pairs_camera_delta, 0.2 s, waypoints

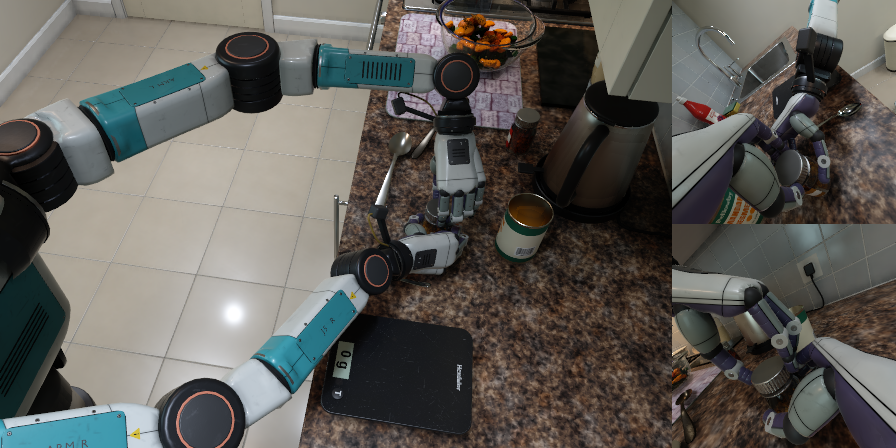R 180 -3 995, 20 -43 88, 98 17 -14, 40, tips 16 17 122, 21 71 123, 4 72 123, -12 74 119, -28 75 108. L 179 -27 958, 0 62 78, -9 -78 62, 40, tips 15 -19 122, 21 -75 123, 4 -73 123, -12 -69 120, -28 -74 107. Camera 824, 0 -62 -78

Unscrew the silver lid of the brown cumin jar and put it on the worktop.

R: position x=-2 y=+1 z=-1 grip=-15 thumb thumb_x=+0 thumb_y=+14 thumb_z=-3 index index_x=+0 index_y=-6 index_z=-1 middle middle_x=+0 middle_y=-5 middle_z=-1 ring ring_x=+0 ring_y=-1 ring_z=+0 little little_x=+0 little_y=-1 little_z=+0 | L: position x=-2 y=+0 z=+0 rotation rx=+0.0 ry=+0.0 rz=-0.1 grip=-16 thumb thumb_x=+0 thumb_y=-5 thumb_z=-1 index index_x=+0 index_y=+4 index_z=-1 middle middle_x=+0 middle_y=+2 middle_z=-1 ring ring_x=+0 ring_y=+1 ring_z=+0 little little_x=+0 little_y=+5 little_z=+1
